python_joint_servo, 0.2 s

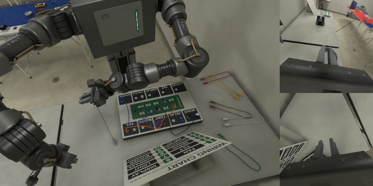R joints 105 42 -123 85 -69 18 -11, 551 -392 202, -7 6 -100, -61 -79 -1, 22. L joints 75 -4 -89 98 -30 -3 -104, 346 -281 293, -24 -87 -43, -96 27 0, 11. Torso joints 795. Base. Camera 774 -129 831, -55 15 -82, 36 93 -6
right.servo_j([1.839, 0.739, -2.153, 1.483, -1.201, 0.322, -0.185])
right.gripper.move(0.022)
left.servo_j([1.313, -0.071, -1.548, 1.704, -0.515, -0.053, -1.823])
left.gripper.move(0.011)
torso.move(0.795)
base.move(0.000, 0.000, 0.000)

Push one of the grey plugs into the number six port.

right.servo_j([1.839, 0.740, -2.153, 1.484, -1.201, 0.322, -0.185])
left.servo_j([1.281, 0.038, -1.568, 1.758, -0.501, -0.019, -1.879])
left.gripper.move(0.000)
